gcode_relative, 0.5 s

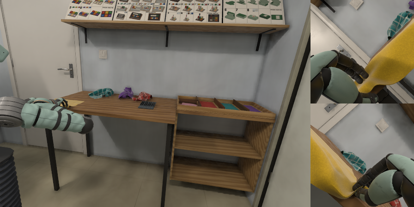R 596 -111 811, 66 0 -75, 75 0 66, 0, tips 8 37 102, 16 41 105, 3 46 105. L 591 88 797, 66 0 -75, -75 0 -66, 28, tips 12 -20 105, 18 -60 106, 3 -61 105. Base. Camera -320 -871 1158, 95 13 -27, 15 -99 6

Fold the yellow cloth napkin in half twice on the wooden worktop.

T2 G91 G1 X-3.8 Y-0.1 Z-2.4 A0.0 B0.0 C0.0 S45.9
T2 M100 (thumb) -0.2 5.0 0.0
T2 M100 (index) 0.0 -7.3 -0.9
T2 M100 (middle) -0.1 -4.4 0.2
